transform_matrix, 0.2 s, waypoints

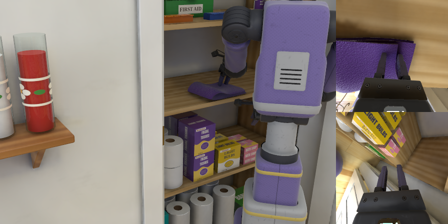R 361 82 787, 59 25 -77, 78 9 62, 21. L 470 225 911, 24 25 -94, 68 -73 -2, 24. Camera -1143 120 1357, 92 20 -34, 22 -98 0
right matrix: -0.228 0.775 0.589 0.361 0.963 0.091 0.253 0.082 0.143 0.625 -0.768 0.787; gripper: 0.021
left matrix: 0.692 0.681 0.241 0.470 0.633 -0.732 0.250 0.225 0.347 -0.020 -0.938 0.911; gripper: 0.024

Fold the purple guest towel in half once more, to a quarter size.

right matrix: -0.230 0.777 0.586 0.361 0.963 0.095 0.252 0.082 0.140 0.622 -0.770 0.787
left matrix: 0.689 0.681 0.246 0.466 0.640 -0.732 0.233 0.229 0.339 -0.003 -0.941 0.909; gripper: 0.012
